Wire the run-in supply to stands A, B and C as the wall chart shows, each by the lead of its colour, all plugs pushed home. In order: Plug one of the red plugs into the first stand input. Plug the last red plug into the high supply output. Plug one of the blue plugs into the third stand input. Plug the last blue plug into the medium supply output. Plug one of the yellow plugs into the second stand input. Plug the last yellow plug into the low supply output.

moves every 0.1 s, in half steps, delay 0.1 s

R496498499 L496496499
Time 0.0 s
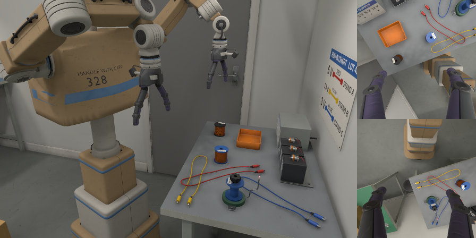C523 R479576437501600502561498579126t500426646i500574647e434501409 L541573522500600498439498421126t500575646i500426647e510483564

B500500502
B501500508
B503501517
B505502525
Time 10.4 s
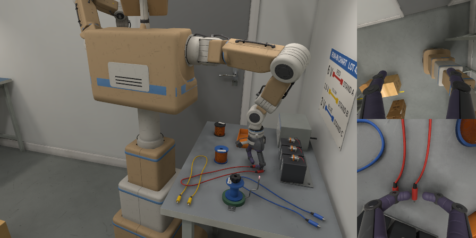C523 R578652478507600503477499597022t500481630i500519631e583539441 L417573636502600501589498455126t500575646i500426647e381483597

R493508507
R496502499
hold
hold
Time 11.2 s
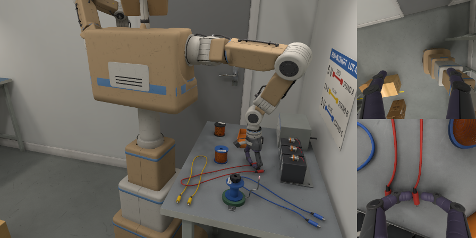C523 R577654480506600504477498597014t500485630i500515630e587539447 L416573636502600500589498455126t500575646i500426647e381483597

Rt500503500i500495500
hold
Rt500501499i500497498
Rt500507496i500488493
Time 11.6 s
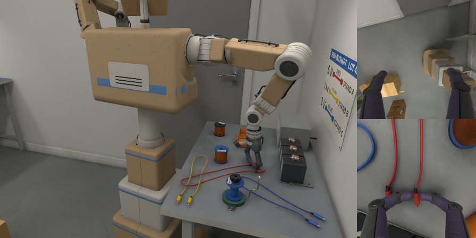C523 R577654480506600504477498597009t500487630i500512630e587539447 L417573636502600500589498455126t500575646i500426647e381483597

R500496498t500512491i500480486
R502476502500502500500t500514491i500479485e493486491 Le500500500
R507454509500508500500t500515491i500479486e490476487
R525444527500524500500
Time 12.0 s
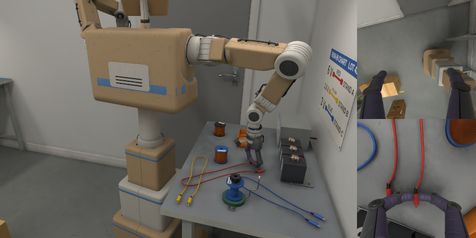C523 R577651480506600504478498598005t500488628i500510628e587538446 L417573636502600501589499455126t500575646i500426647e381483597

R544444550500542502500
R558450562500554502500i500478486
R568460567500558502500
R563484561500550502500
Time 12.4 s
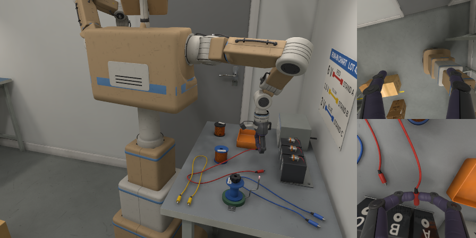C523 R587640491506600503509497600005t500489629i500510629e588535448 L417573636502600500589498455126t500575646i500426647e381482598

R552506547500540502500
R537520527500524500500
R521526509500510500500
R508516501
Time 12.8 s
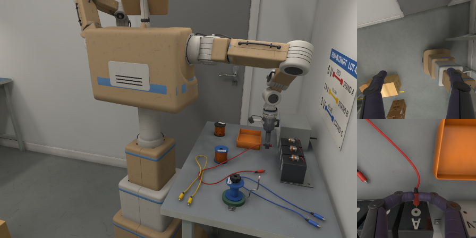C523 R597642499505600501533497594005t500489629i500510630e594538457 L417573636502600500589498455126t500575646i500426647e380482598

R500504498500500498500
hold
hold
R498496500
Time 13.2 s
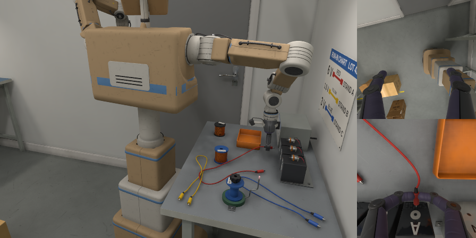C523 R598644499505600501534497594004t500489629i500510630e595539459 L417573636502600501589498455126t500575646i500426647e380482598

Ri500478484
R503496496
R511498491500502500500
R515498490
R513498492500502500500
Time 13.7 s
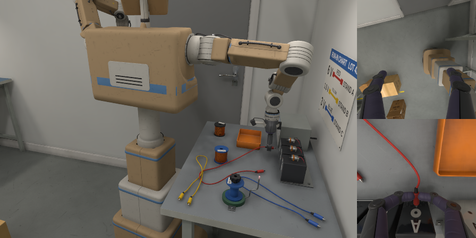C523 R600644498505600501534497594004t500489629i500510630e594539459 L417573636502600500589498455126t500575646i500426647e380482598

R511496493
R513496494
R517496492
R517498492
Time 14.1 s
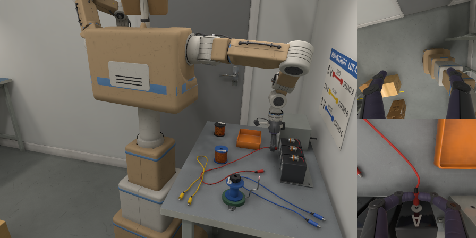C523 R603644497505600501535497594004t500489629i500510630e594538458 L417573636502600500589498455126t500575646i500426647e380482598

R517498492
R519498490
R519498490
hold
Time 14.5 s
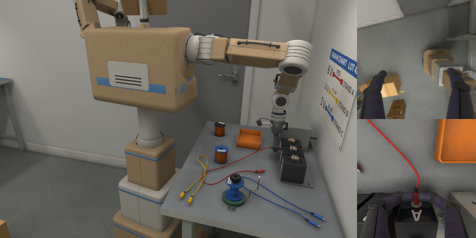C523 R606644496504600501535497594004t500489629i500510630e594538458 L416573636502600500589498455126t500575646i500426647e380482598

R511498493
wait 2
R504500497t500507496i500487492
R498500498t500500501i500499500
R496500497t500498500i500502500
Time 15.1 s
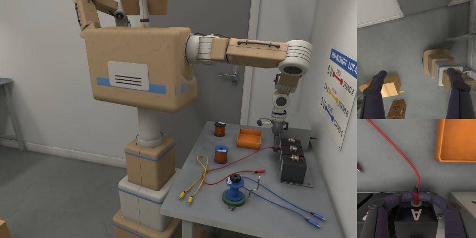C523 R606644497505600501535498594005t500489629i500510630e594538458 L416573636502600500589498455126t500575646i500426647e380482598

R496498497t500496500i500504500
R496486499
R494472499t500497500
R481452493500494500500t500499500i500502500
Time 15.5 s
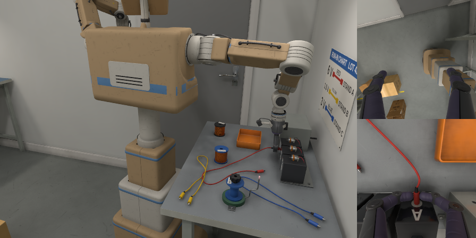C523 R605643496505600501535497594012t500485629i500514630e594538457 L417573636502600500589499455126t500575646i500426647e381482598

R468442480500488500500e475490458
R450450451500472498500t500499501e456484436
R434468423498458498500e438478421
R424490407498450498500e426470420
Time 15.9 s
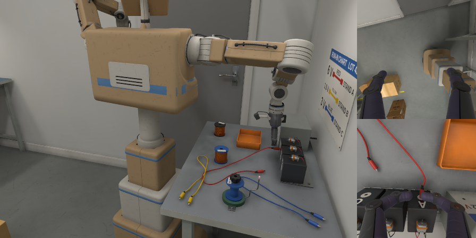C523 R600633492505600502525497597015t500484629i500515630e588535447 L417573636502600500589498455126t500575646i500426647e380483597

R427512408500450500500i500501500e417476424
R436528417500454500500e425486440
R447538430500462500500e434500453
R466540455500474500500
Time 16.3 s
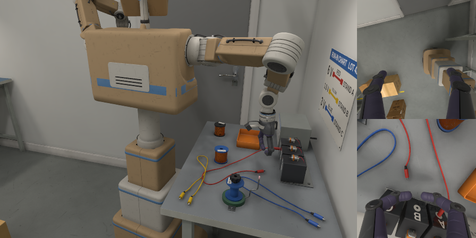C523 R585635473506600503490497599016t500483630i500516630e571531432 L416573636502600500589498455126t500575646i500426647e381483597

R481540475500486498500
R491524491
hold
R498498500
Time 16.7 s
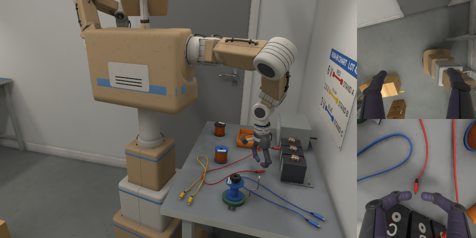C523 R580643467506600504477498597017t500483630i500516630e566533428 L417573636502600500589498455126t500575646i500426647e381483597

hold
R498502498t500498500i500502500
R496524497500504502500
R494546497500508502500
R497548496e511536508
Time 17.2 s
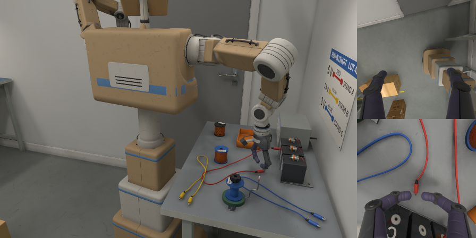C523 R580646467506600504479498598019t500482630i500518630e567535429 L416573636502600500589498455126t500575646i500426647e381483597

R499534496e504526501
R498516498
hold
hold
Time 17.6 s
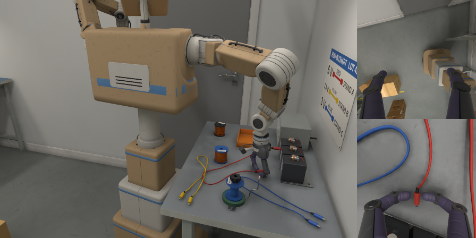C523 R580654466506600503481498598020t500481629i500518630e569541430 L417573636502600500589498455126t500575646i500426647e381483597

Ri500501501
Rt500505501i500496501
hold
Ri500496501
Rt500503500i500496500
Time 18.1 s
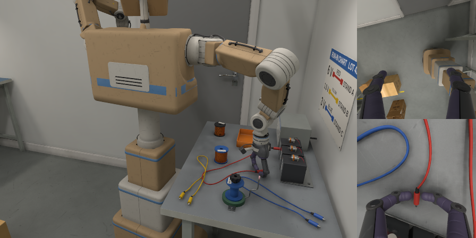C523 R580654466506600503481498598017t500484630i500517630e569541430 L417573636502600500589498455126t500575646i500426647e381483597

Ri500495500
Rt500503500
Rt500501499i500497498
R498496500t500507496i500488493
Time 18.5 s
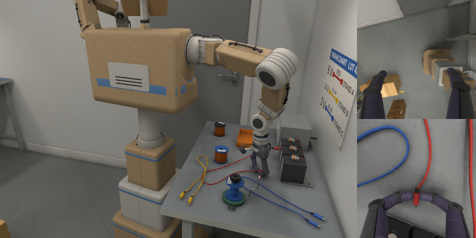C523 R580654466506600503481498598009t500487630i500512630e569541430 L417573636502600500589498455126t500575646i500426647e381483597

R503472508500504500500t500512491i500480486
R509444523500506500500t500514490i500479485
R519426551500510500500t500515491i500479486
R532422579500516500500
